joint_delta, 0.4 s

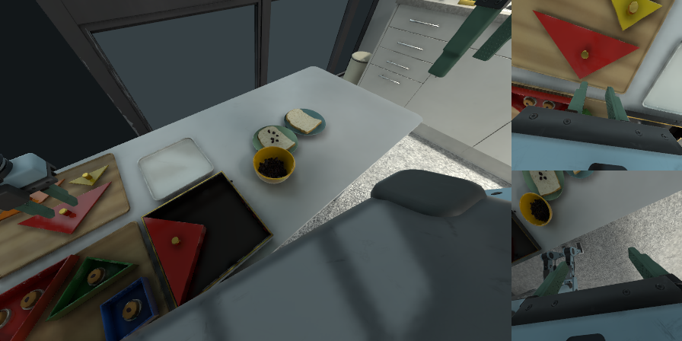R joints 57 118 5 114 127 -105 24, 323 -446 332, 0 0 -100, 0 -100 0, 110. L joints 131 50 -98 98 -85 87 59, 545 283 90, 0 -1 -100, 21 -98 1, 34. Torso joints 301. Base. Camera 211 -33 442, 52 -26 -81, -45 -89 0

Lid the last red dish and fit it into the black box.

R501500500500500499500500 L467492496393482480463500
